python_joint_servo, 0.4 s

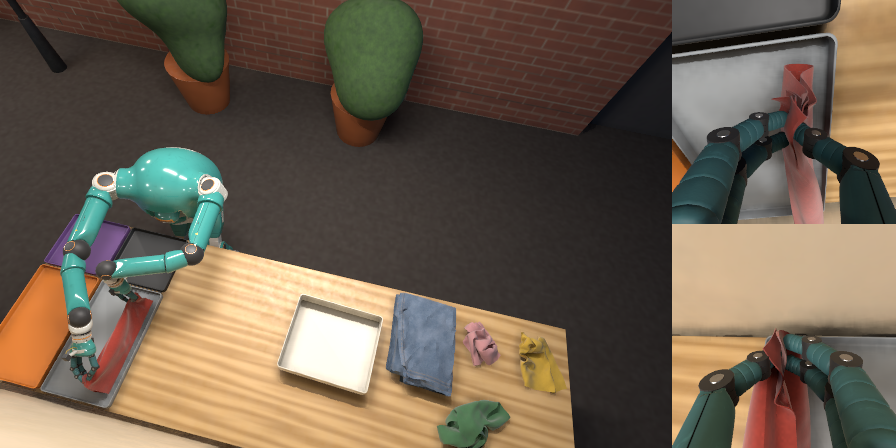R joints 116 33 -66 38 -124 52 -45, 868 -117 954, 78 3 -63, -6 -99 -12, 0, tips 0 -11 147, 12 7 147, -12 5 148. L joints 121 28 -64 76 -97 98 142, 556 -64 922, 15 -3 -99, 36 93 3, 0, tips 0 15 145, 12 -4 146, -12 -1 146. Torso joints 364. Base. Camera 1011 742 2483, -48 3 -87, -3 100 5
right.servo_j([2.023, 0.574, -1.146, 0.665, -2.161, 0.904, -0.785])
right.gripper.move(0.000)
right.move_thumb(0.000, -0.011, 0.147)
right.move_index(0.012, 0.007, 0.147)
right.move_middle(-0.012, 0.005, 0.148)
left.servo_j([2.104, 0.490, -1.126, 1.326, -1.694, 1.703, 2.474])
left.gripper.move(0.000)
left.move_thumb(0.000, 0.015, 0.145)
left.move_index(0.012, -0.004, 0.146)
left.move_middle(-0.012, -0.001, 0.146)
torso.move(0.364)
base.move(0.000, 0.000, 0.000)

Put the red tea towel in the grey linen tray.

right.servo_j([1.937, 0.694, -1.140, 0.825, -2.158, 0.874, -0.764])
right.move_thumb(0.000, 0.008, 0.137)
right.move_index(0.012, -0.007, 0.141)
right.move_middle(-0.012, -0.009, 0.140)
left.servo_j([2.090, 0.427, -1.144, 1.265, -1.702, 1.683, 2.480])
left.move_thumb(0.000, -0.009, 0.132)
left.move_index(0.012, 0.015, 0.135)
left.move_middle(-0.012, 0.018, 0.135)
